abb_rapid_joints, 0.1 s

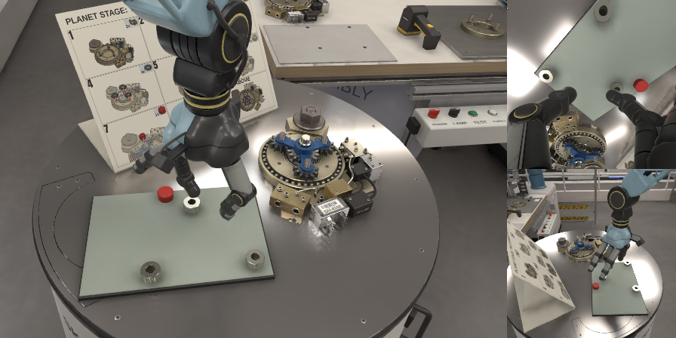R joints -19 26 25 116 -17 40 -85, 509 365 98, 2 1 -100, -76 65 -1, 47, tips 0 -36 176, 30 124 157, 0 34 178, -30 125 157. Torso joints 625. Base. Camera 508 -99 584, 10 73 -67, 99 -8 7
MoveAbsJ [-18.7,26.3,25.0,115.9,-17.4,40.3,-84.7], vmax, fine, tool0;
g_MoveTo 46.6;
Set_thumb [0.0,-35.9,176.0];
Set_index [30.3,124.1,157.2];
Set_middle [0.0,34.0,178.0];
Set_ring [-30.3,124.7,156.9];
Set_torso [624.6];
Set_base [0.0,0.0,0.0];

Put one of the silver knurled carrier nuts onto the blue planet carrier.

MoveAbsJ [-15.1,21.8,27.3,125.2,-17.4,35.8,-90.2], vmax, fine, tool0;
Set_thumb [0.0,-35.5,176.0];
Set_index [30.3,123.8,157.4];
Set_middle [0.0,34.1,177.9];
Set_ring [-30.3,124.6,157.0];
